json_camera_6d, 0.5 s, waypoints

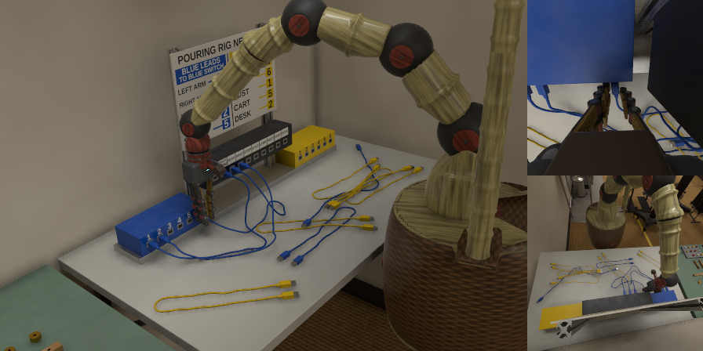R -163 113 1601, 6 89 44, 65 -37 66, 21. Base. Camera 864, -6 -89 -44
{"arm": {"position": [-0.163, 0.113, 1.601], "rotation": [-0.756, -0.248, 0.605, 0.651, -0.371, 0.662], "gripper": 0.021}, "base": [0.000, 0.000, 0.000]}

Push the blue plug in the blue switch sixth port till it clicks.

{"arm": {"position": [-0.163, 0.113, 1.601], "rotation": [-0.756, -0.249, 0.605, 0.652, -0.370, 0.662], "gripper": 0.008}, "base": [0.000, 0.000, 0.000]}
